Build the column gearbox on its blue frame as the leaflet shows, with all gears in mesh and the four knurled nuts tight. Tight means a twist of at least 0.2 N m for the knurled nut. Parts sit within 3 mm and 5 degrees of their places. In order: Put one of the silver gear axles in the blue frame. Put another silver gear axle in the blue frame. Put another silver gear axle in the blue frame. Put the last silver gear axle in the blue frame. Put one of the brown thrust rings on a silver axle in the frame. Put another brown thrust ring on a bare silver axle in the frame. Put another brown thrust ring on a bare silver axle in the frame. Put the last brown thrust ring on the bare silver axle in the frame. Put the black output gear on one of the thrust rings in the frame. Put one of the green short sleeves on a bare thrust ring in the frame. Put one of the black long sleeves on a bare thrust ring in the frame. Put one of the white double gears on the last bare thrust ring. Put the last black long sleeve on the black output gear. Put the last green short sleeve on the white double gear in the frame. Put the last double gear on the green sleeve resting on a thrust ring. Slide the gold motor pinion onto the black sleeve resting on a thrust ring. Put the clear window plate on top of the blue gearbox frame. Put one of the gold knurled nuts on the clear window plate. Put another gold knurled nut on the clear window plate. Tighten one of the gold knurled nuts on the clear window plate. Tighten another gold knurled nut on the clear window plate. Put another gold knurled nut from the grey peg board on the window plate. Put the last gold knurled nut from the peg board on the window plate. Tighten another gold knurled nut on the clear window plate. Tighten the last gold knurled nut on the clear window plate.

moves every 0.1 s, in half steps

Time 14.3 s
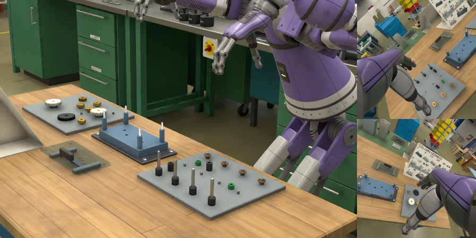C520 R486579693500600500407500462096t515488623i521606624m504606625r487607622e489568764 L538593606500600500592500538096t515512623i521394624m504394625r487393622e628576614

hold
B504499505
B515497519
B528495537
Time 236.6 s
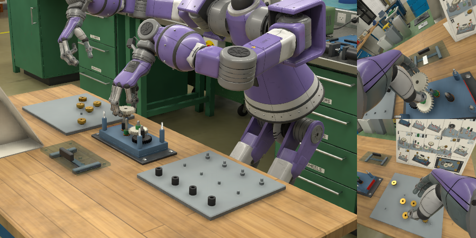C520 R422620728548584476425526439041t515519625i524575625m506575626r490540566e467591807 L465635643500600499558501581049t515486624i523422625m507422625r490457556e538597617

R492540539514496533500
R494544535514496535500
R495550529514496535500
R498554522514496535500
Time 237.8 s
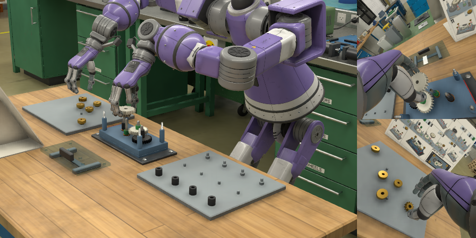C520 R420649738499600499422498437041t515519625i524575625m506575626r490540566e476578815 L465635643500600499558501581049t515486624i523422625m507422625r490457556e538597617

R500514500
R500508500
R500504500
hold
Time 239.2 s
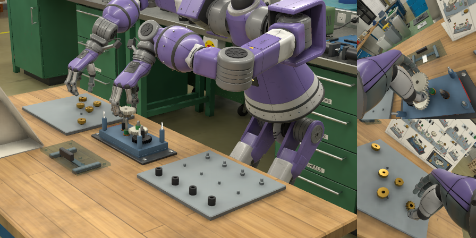C520 R420651738499600499422498437041t515519625i524575625m506575626r490540566e476578815 L465636646500600499558501581049t515486624i523422625m507422625r490457556e537598618

L499504508
L499506508
L501506508
L501508506
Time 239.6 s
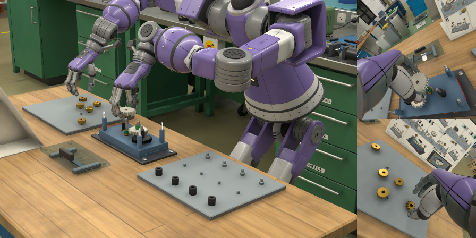C520 R420651738499600499422498437041t515519625i524575625m506575626r490540566e476578815 L465637648500600499558501581049t515486624i523422625m507422625r490457556e536599619

L500508504
L498510502
L498510500
L500510500
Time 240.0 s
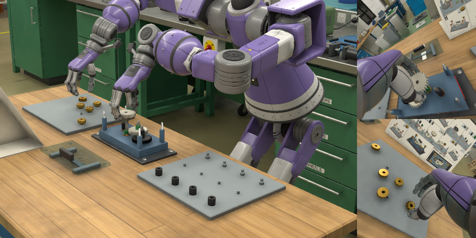C520 R420651738499600499422498437041t515519625i524575625m506575626r490540566e476578815 L465639648500600499558501581049t515486624i523422625m507422625r490457556e536600620

L500510500
L500510500
L500510500
L500510500
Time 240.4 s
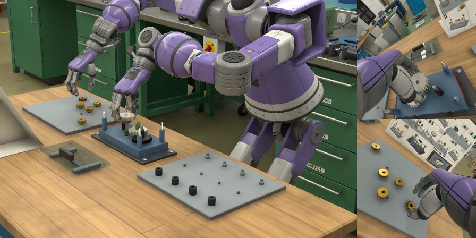C520 R420651738499600499422498437041t515519625i524575625m506575626r490540566e476578815 L465642648500600499558501581049t515486624i523422625m507422625r490457556e536601620

L500510500
L500510500
L500510500
L500510500
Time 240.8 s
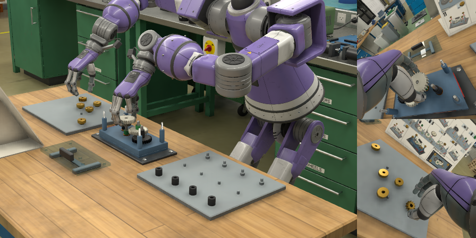C520 R420651738499600499422498437041t515519625i524575625m506575626r490540566e476578815 L465644648500600499558501581049t515486624i523422625m507422625r490457556e536603620

L500510500
L500510500
L500510500
L500510500
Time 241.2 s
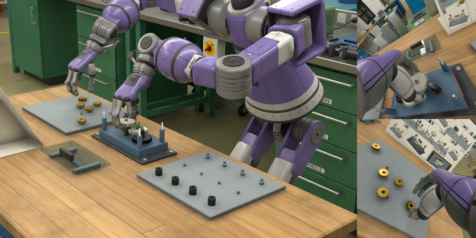C520 R420651738499600499422498437041t515519625i524575625m506575626r490540566e476578815 L465646648500600499558501581049t515486624i523422625m507422625r490457556e536604620

L500508500
Lt500485498i501508499m499508499r499499500
hold
hold
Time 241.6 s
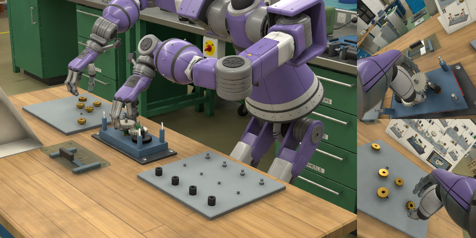C520 R420651738499600499422498437041t515519625i524575625m506575626r490540566e476578815 L465647648500600499558501581049t515486624i525422625m506422625r490457556e537605620

L500498500t500493499i499504499m500504499
Lt501500500i499500500m501500500r501501500
L500496500t501501500i499499500m501499500
L500496500t501501500i500498500m500498499
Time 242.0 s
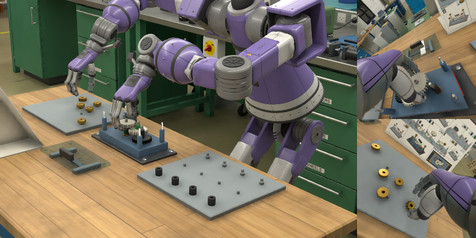C520 R420651738499600499422498437041t515519625i524575625m506575626r490540566e476578815 L465646648500600499558501581052t515488624i524421625m507421626r490457556e537604620

L500488500t500501500i500497500m500498500
L500480500t500502500i500497500m500497500
L500464502t500507500i500492500m500493500r500501504e496476496
L500452502t500506500r500502506e494468497
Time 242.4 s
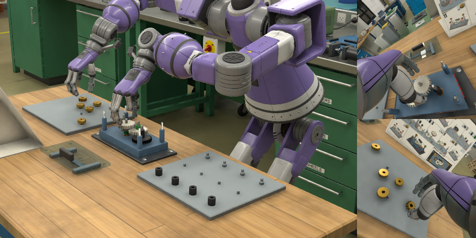C520 R420651738499600499422498437041t515519625i524575625m506575626r490540566e476578815 L465642648500600499558501581058t515490624i524417625m507417625r490458557e536602620

L500456500r500502506e496470496
L500472500r500501506e496472498
L500488500
Lr500500503
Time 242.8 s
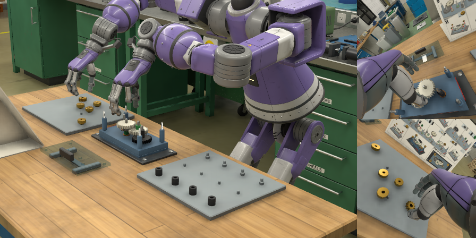C520 R420651738499600499422498437041t515519625i524575625m506575626r490540566e476578815 L465635649500600499558501581067t515494624i524412625m507413625r490460565e535596619

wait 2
Li499499500m500499500
Lt500504501i499495501m499497501r500501505
Lt500510500i498488501m499491501r499498527
Lt500515499i498488500m498485500r497472551
Lt500514498i498488498m498485500r496443550
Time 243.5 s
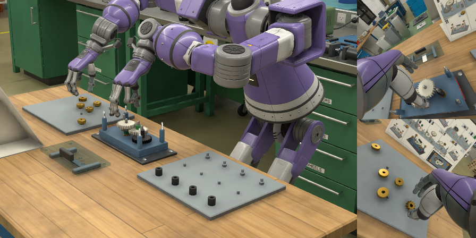C520 R420651738499600499422498437041t515519625i524575625m506575626r490540566e476578815 L465635649500600499558501581086t515503625i522400626m506404626r489458593e535596619

Lm498489499r497441530
Lr500463508
Lr501483498
Lr501490498
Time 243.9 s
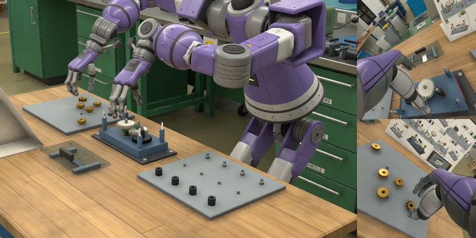C520 R420651738499600499422498437041t515519625i524575625m506575626r490540566e476578815 L465635649500600499558501581096t515512623i521395624m504393625r487400623e535596619

R500504502 L500492500t500495501i500506501m500506500r500502498
R498508502 L500480500t500489501i500512501m500512500r500511499
R498516502 L506462495t500487501i500512500m500512500e505458491
R500526500500498502500 L513442487500504500500t500487500i500507499m500512500r500511500e514426484
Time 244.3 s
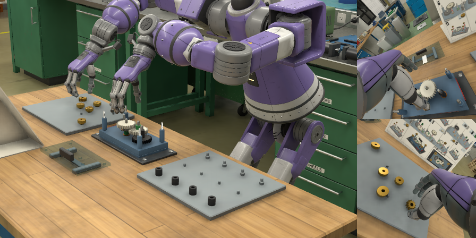C520 R419653738499600499422498437041t515519625i524575625m506575626r490540566e475579814 L465631648500600499559501581083t515502624i521407626m504404625r487406621e535592618

R500526500t500507500i500495500m500494500 L531436470500508500500t500487500i500507499m500512500r500512500e543430467
R500520500 L555444452500514500500t500487500i500511500m500512500r500513500e573456452
R500512500i500495500m500494500 L574460438500520500500t500486500i500512500m500512500r500512500e598482443
Rt500506500i500495500m500494500 L581478431500526500500t500489500i500512500m500511500r500505500e617496445
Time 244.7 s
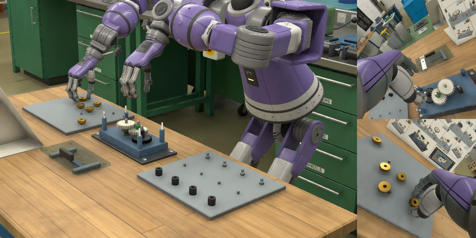C520 R419657738498600499423498436032t515524625i524570625m506570626r490540566e475581814 L473620641499600499565502576059t515489624i521416625m504416625r487419621e550582609

Rt501506500i500495500m500494500 L580488427500530500500t500498500i500501500m500501500r500502500
R500504500t501507500i500495500m500494500 L580496427502534498500t500495500i500503500m500501500r500503500
Rt500507499i500495500m500494499 L583500429502536498500t500499500i500503500m500503500
Rt500502499i500495500m500499499 L582500427500538498500i500503500m500502500
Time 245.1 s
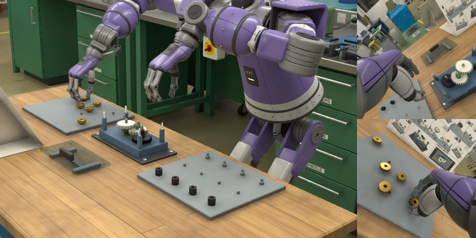C520 R419657738498600499423498436022t514527625i524565626m506563626r490540566e475581814 L493618624499600500583501556043t515481624i521423625m504422625r487424621e579585601

Rt501505499i500499500m500498499 L582502427500536500500t500495499i500505499m500504499
Rt501509498i500498499m500497499 L580504427500534500500t499500500i500501500m501500500
Rt502514496i499497498m500494498r500500497 L579508429500530498500t500496500i500503500m500501500
Rt502516496i499495498m500493498 L571514436500522498500t500502501i500499501m500501501
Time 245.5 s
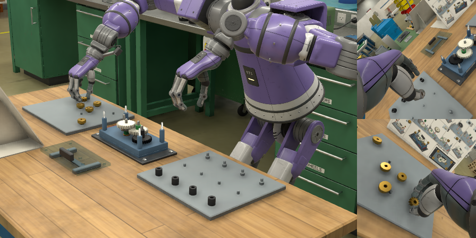C520 R420657738498600499423498436020t515528625i524564625m506563626r490540565e475581814 L511619608499600499594501533039t515479624i521426625m504425625r487425621e607587604

Rr500500497 L555518450500516500500
Rt501513497i499494499m500493497r500500497 L533520470500510500500i500499500m500501500
L517518486500506500500t500501500
Rr500500497
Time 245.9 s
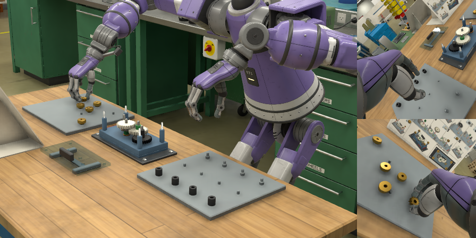C520 R419657738498600499423498436019t515529625i524563625m506563625r490540561e475581814 L520623601499600500597501525039t515480625i521426626m504426625r487425621e617587607

L500502498
Rr500501497
hold
R500498500
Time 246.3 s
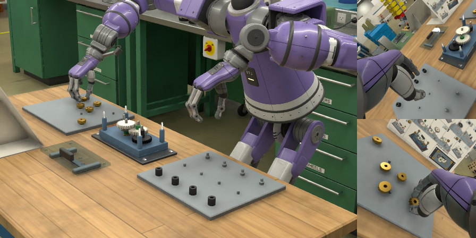C520 R419657738498600499423498436019t515529625i524563625m506563625r490541558e475581814 L520623600499600500597501525039t515480625i521426625m504426625r487425621e617587608

R500490500r500501498
R500470498498502500500
R502448496
R507432487500504500500
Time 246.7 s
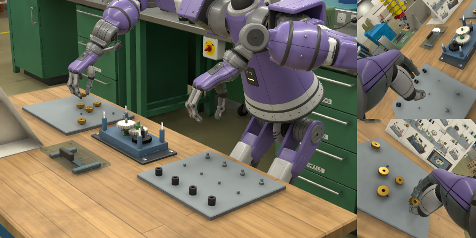C520 R420651738498600498422497437019t515529625i524563626m506563625r490542556e476578815 L519623600499600500597501525039t515480625i521426625m504426625r487425621e617587607

R513420474500506500500
R525422455500510498500
R535432436500512498500
R542454421500516500500
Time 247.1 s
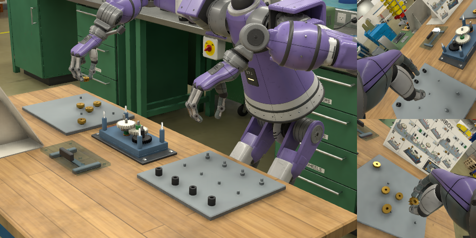C520 R423637731498600498419498442019t515529625i524563626m506563625r490542556e474580813 L520623601499600500597501525039t515480625i521426625m504426625r487425621e617587607

R545472413500520500500
R548486408500524500500
R550494404502526500500e428614371
R552498402502528500500
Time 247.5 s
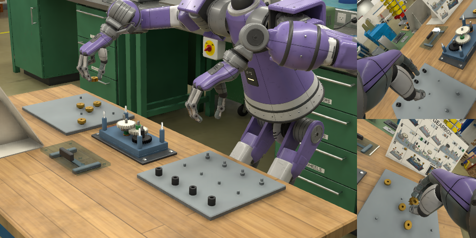C520 R435631710498600498410498457019t515529625i524563626m506563625r490542556e460605794 L519623601499600499597501525039t515480625i521426625m504426625r487425621e617588607

R552500402500528500500e449556349
R554500404500528500500t500513497r500501500e460518352
R552500406502528500500e465476363
R552500404502528500500e468432371
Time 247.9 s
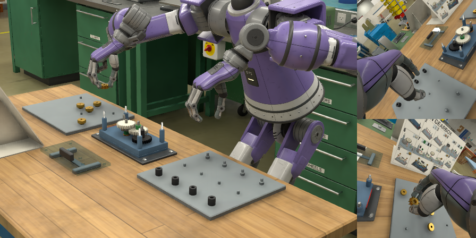C520 R446631689498600499403498477019t515529625i524563626m506563625r490543556e450610763 L519623600499600499597501525039t515480625i521426625m504426625r487425621e617587607

R552502404500526500500e478410376
R548502408500522500500e493420384
R548504408500518500500e509438384
R543510419500514500500e519456399
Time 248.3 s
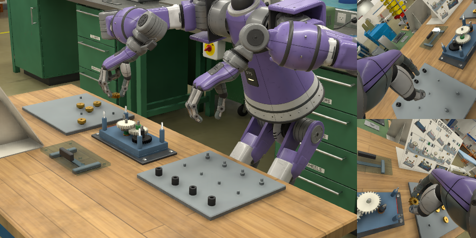C520 R455631672498600500400498493019t515529625i524563626m506563625r490543556e448593737 L520623600499600500597501525040t515480625i521426625m504426625r487425621e617588607

R537514432498512500500e522464421
R527518453498510500500e520472441
R515516474e513484468
R507514489e506494485
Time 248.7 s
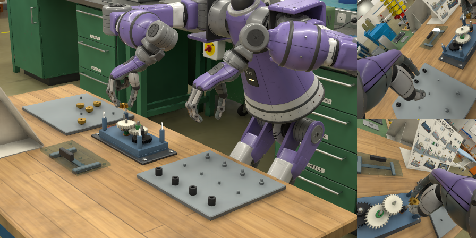C520 R462635658497600500400497501019t515529625i524563626m506563625r490543556e452587724 L520623600499600500597501525040t515480625i521426625m504426625r487425621e617588607

R502506496
hold
hold
R500498500500502500500
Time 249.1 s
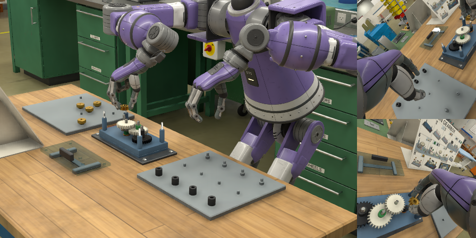C520 R462636658498600499400498501019t515529625i524563626m506563625r490543556e453587723 L520623600499600500597501525040t515480625i521426625m504426625r487425621e617588607

hold
R500500500
R500502502
R500506502e500492500
R500508502e500486500
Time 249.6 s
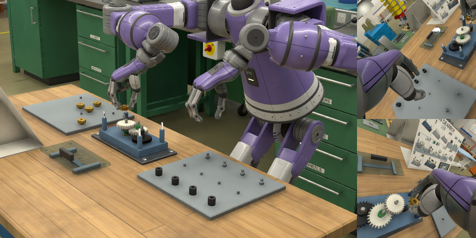C520 R462637658498600500400498502019t515529625i524563626m506563625r490543556e453587723 L519623600499600500597501525040t515480625i521426625m504426625r487425621e617588607

R500508500e500488500
R500508500t499513496i499494498m500494498e498488504 L500500500
R500510502502500498500e502488498
R500510502e502488498
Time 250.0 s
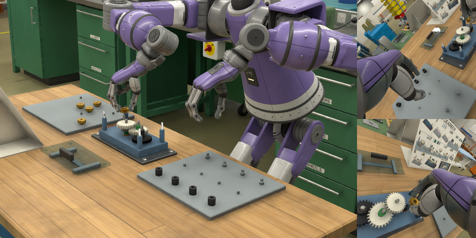C520 R462638658498600500400498502019t514529625i524563625m506563626r490543556e453584723 L519623600499600500597501525040t515480625i521426625m504426625r487425621e617588607

R500508500e502490498
R500506500e502490498
R500510500e502490498
R500510500e502488498
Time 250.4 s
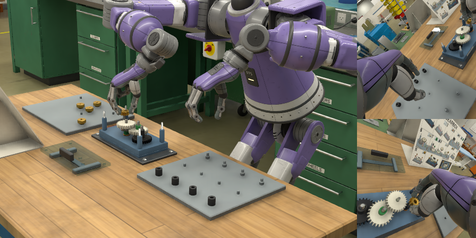C520 R463641658499600500400498502019t514529625i524563625m506563626r490543556e453582723 L520623600499600500597501525040t515480625i521426625m504426625r487425621e617588607

R498508500e504488496
R500510502t502513497m500493497e502494498
R500510500
R500510500
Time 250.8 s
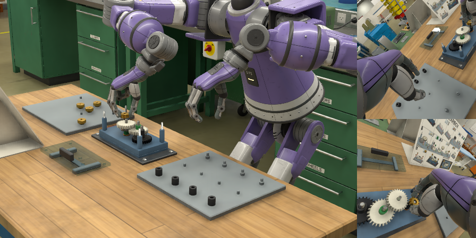C520 R462643658498600500400498502019t514529625i524563625m507563625r490543556e453580722 L520623600499600500597501525040t515480625i521426625m504426625r487425621e617588607

R498508500
R498510500
R498510500
R500500500
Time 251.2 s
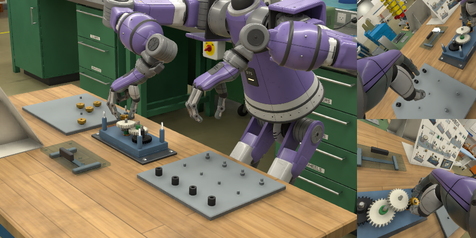C520 R462644658498600500400498502019t514529625i524563625m507563625r490543556e453581723 L520623601499600500597501525040t515480625i521426625m504426625r487425621e617588607

hold
hold
R500500500
hold
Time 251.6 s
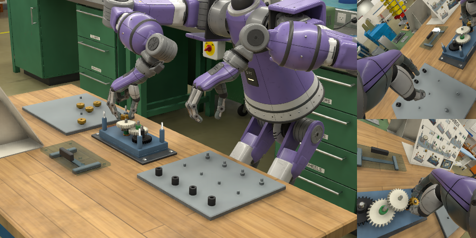C520 R462644658498600500400498502019t514529625i524563625m507563625r490543556e453581723 L520623601499600500597501525040t515480625i521426625m504426625r487425621e617588607

hold
hold
R500500500500496500500
R500502500500490500500
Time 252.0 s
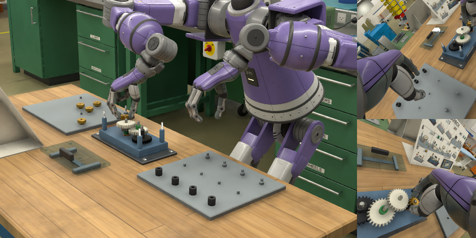C520 R462644658498600500400498502019t514529625i524563625m507563625r490543556e453581723 L520623600499600500597501525040t515480625i521426625m504426625r487425621e617588607

R500502500500488500500
R500502500500488500500
R500502500500488500500
R500502500500490500500
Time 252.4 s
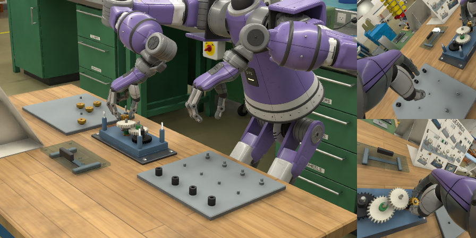C520 R462644658498600500400498493019t514529625i524563625m507563625r490543556e452581725 L520623600499600500597501525040t515480625i521426625m504426625r487425621e617588607

R500504500500494500500
R500508500
R500508500
R500506500
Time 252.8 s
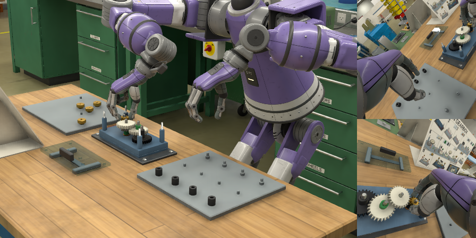C520 R462645658498600500401498489019t514529625i524563625m507563625r490543556e452582725 L520623600499600500597501525040t515480625i521426625m504426625r487425621e617588607

R500506500
R500506500
hold
hold
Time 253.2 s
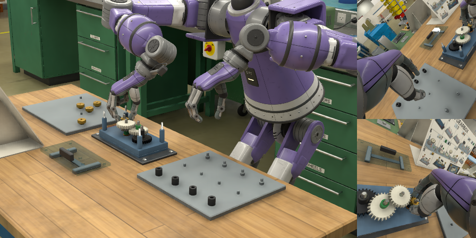C520 R462646658498600500401498489019t514529625i524563625m507563625r490543556e452582725 L520623600499600500597501525040t515480625i521426625m504426625r487425621e617588607

Rt502511498i499496499m499495499
Rt501504499i500498499m500498499
R500498500t500499500i500501500m500501500
Ri500501500
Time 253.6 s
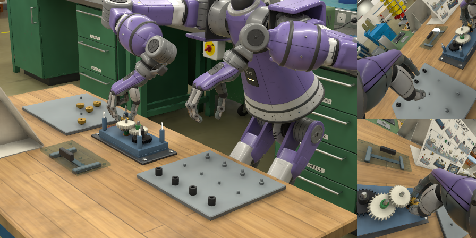C520 R462646658498600500401498489020t515528625i524563625m506563626r490543556e452582725 L520623600499600500597501525040t515480625i521426625m504426625r487425621e617588607

Rt500498500i500502500m500502500
Rt500498500i500502500m500502500
Rt500495500i500505500m500505500r500500501
Rt500491499i500511500m500510500r500498505
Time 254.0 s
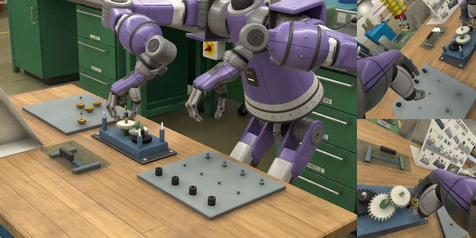C520 R462646658498600500401498489025t515526625i524566625m506566626r490543556e452582725 L520623600499600500597501525040t515480625i521426625m504426625r487425621e617588607

Ri500509500r500497506
Rt500496500r500498507
Rt500501500i500499500m500500499r500499505
R500490500t500501500i500499500m500499500 L492500501
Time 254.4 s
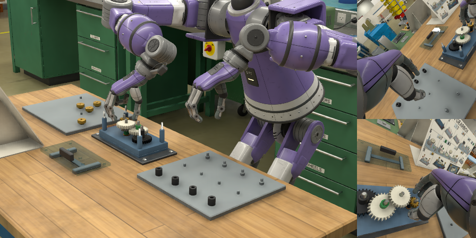C520 R462646658498600500401498489041t515518625i524575625m506575625r490540564e452582725 L520623600499600500597501525040t515480625i521426625m504426625r487425621e617588607

R500476500r500500502 L478502502500498500500
R498456500500498500500 L454506507500496500500
R498438500e501458510 L427508510500494500500
R495424507500492500500 L405510512500492500500
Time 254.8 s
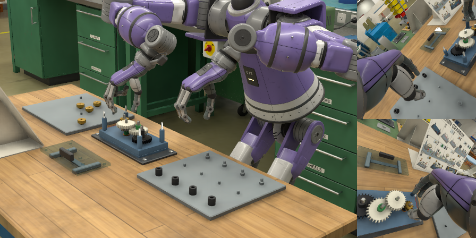C520 R462637658498600500401498488040t515519624i524574625m506574625r490540566e452577727 L510624602499600500596501528040t515480625i521426625m504426625r487425621e607589604

R490426517500484500500 L393512514500490500500
R481434532500476498500 L389514516500488500500
R473446547502466498500 L387512518498484500500
R466460558502462500500 L387510516498482500500e380504505
